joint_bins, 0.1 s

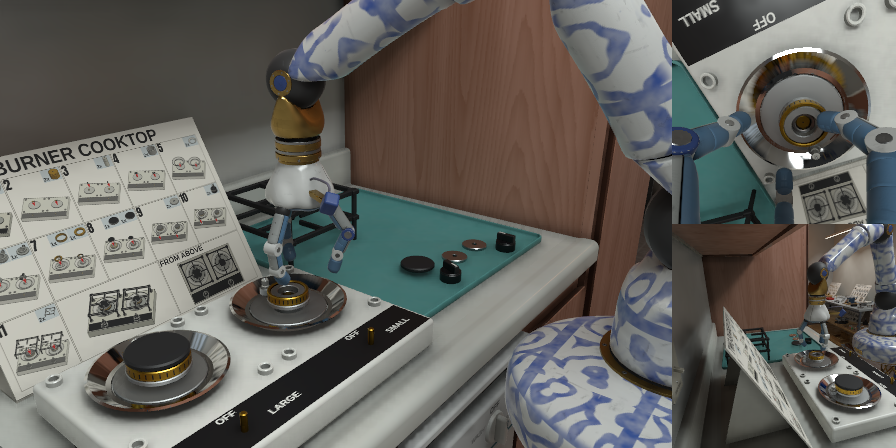R joints -32 27 -17 98 9 56 -26, 503 154 111, 0 0 -100, 79 61 0, 69, tips 0 -43 146, 37 21 147, -37 22 146. Torso joints 582. Base. Camera -45 715 472, 61 -71 -36, -76 -65 -2

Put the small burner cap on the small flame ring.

137 126 127 134 129 125 113 126 128 128 128 128 128 128 128 128 128 128 128 128 128
